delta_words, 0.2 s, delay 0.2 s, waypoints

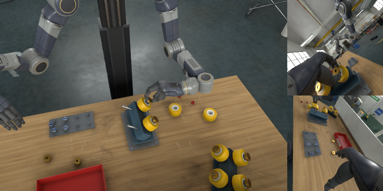R -515 717 506, 0 100 0, 86 0 -51, 96, tips 15 -12 123, 21 106 124, 4 106 125, -13 107 122, -28 104 102. L 27 742 615, -70 68 -20, 68 73 7, 20, tips 17 -29 124, 24 -63 126, 6 -66 124, -10 -43 55, -22 -42 51. Base. Camera 870, 0 76 65, 100 0 0

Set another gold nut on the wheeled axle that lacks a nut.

R right 0 L right 1 down 1 near 3 tipnear 25 cw 25 tipright 7 close 15t496486496i499507497m500508496r500500500l500500500 B500500501
